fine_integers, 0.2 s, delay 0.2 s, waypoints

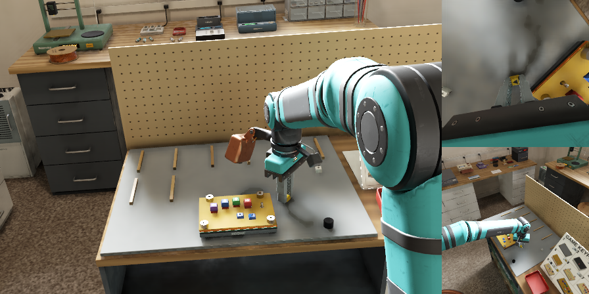R 749 -199 764, 0 0 -100, -46 89 0, 17. Base. Camera -30 287 1412, 81 -34 -49, -42 -91 -6
74915,-19933,76383,-7495,30481,60,1730,0,0,0

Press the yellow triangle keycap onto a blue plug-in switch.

74905,-19941,78339,-7448,30484,120,1129,-43,-32,2
